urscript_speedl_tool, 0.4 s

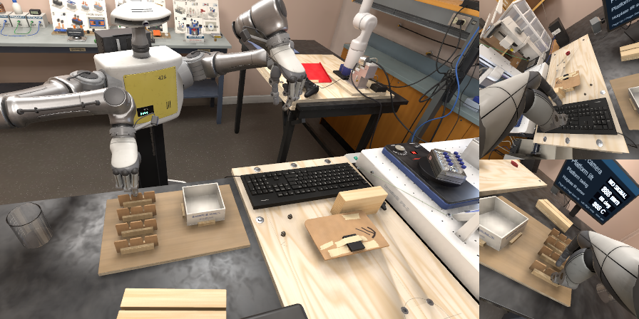R -245 581 559, 2 100 -8, 23 -9 -97, 6, tips 16 35 134, 17 67 135, 7 47 81, -11 44 72. L 150 348 704, 0 100 0, -64 0 77, 9, tips 16 -32 134, 17 -69 135, 7 -47 81, -11 -43 72. Base. Camera 657, 6 62 78, 100 -9 0

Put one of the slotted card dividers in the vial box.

speedl(in_tool([-0.002, 0.000, 0.038, 0.00, 0.00, 0.01]), a=5) # right
rq_move(255) # right
set_thumb([0.004, 0.012, 0.000]) # right
set_index([0.004, -0.012, 0.000]) # right
set_middle([0.000, 0.000, 0.000]) # right
set_ring([0.000, 0.000, 0.000]) # right
speedl(in_tool([0.000, 0.000, 0.000, 0.00, 0.00, 0.00]), a=5) # left
rq_move(234) # left
set_thumb([0.000, 0.000, 0.000]) # left
set_index([0.000, 0.000, 0.000]) # left
set_middle([0.000, 0.000, 0.000]) # left
set_ring([0.000, 0.000, 0.000]) # left
set_base([0.000, 0.000, 0.000])
